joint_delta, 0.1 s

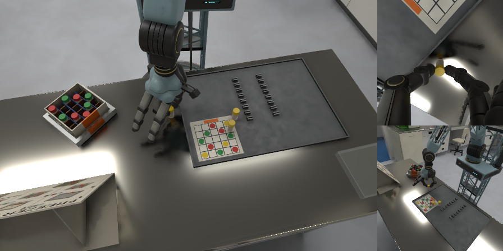R joints -16 28 -20 127 21 28 19, 564 -11 924, 0 0 -100, 77 -63 0, 16, tips 0 -21 175, 30 123 158, 0 18 178, -30 124 158. Torso joints 530. Camera 1022 31 1583, -51 2 -86, 4 100 0

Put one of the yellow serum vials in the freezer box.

R492487491500491513508484t500517493i500492506m500473488r500492506
